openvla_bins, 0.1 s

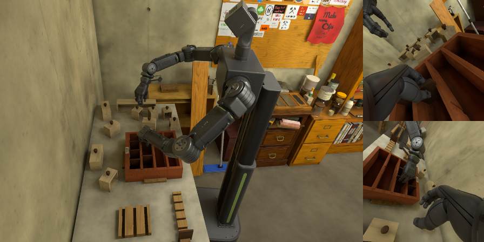R -231 -114 1488, -9 79 61, -38 53 -76, 30, tips 13 18 105, 20 61 105, 5 61 105, -8 34 55, -18 33 50. L -198 128 1420, -7 74 67, 23 66 -71, 3, tips 12 -31 105, 21 -46 106, 6 -48 105, -9 -36 47, -18 -35 43. Base. Camera 1068, 9 -79 -61

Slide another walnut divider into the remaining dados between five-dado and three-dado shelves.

128 128 128 128 128 128 96 128 128 128 128 128 128 128 128 128 128 128 128 128 128 128 128 130 130 128 128 128 0 128 128 128 128 128 128 128 128 128 128 128 128 128 128 128 128 128 128
